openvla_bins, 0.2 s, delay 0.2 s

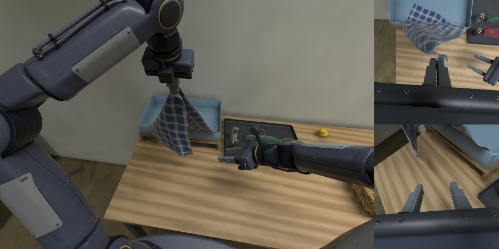R 146 117 633, -67 14 73, 63 -42 66, 49. L -36 -102 473, 6 42 90, 99 12 -12, 2. Base. Head 8 45. Camera 725, 0 -71 -71

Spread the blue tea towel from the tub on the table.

117 127 136 143 107 120 122 128 128 128 128 128 128 0 128 128 128 128 128
